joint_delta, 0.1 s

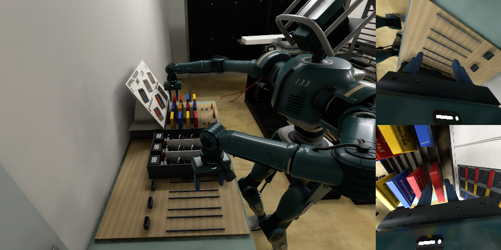R joints 77 61 -79 41 -95 86 -98, 485 -613 96, -1 0 -100, 98 -22 -1, 31. L joints 98 42 -102 95 -84 79 144, 497 186 148, 3 -6 -100, 100 4 3, 72. Torso joints 426. Base. Camera 640 605 678, -16 -82 -55, -97 22 -5

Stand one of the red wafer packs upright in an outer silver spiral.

R490497500496503490499500 L500500500500500500500499 B500500500
